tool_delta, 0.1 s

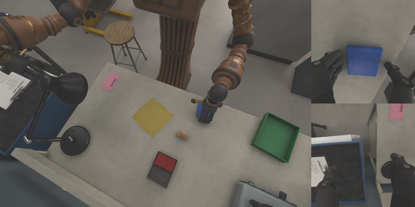R -637 586 393, 0 100 0, 91 0 -42, 126, tips 0 -75 145, 23 74 147, 0 74 147, -23 74 147. L 220 819 271, 0 100 0, 25 0 97, 106, tips 0 63 145, 23 -61 147, 0 -61 147, -23 -61 147. Camera 840, -7 93 37, 100 8 0

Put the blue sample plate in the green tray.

R500500500 L500500499500500500491t500500499i500499500m500499500r500499500
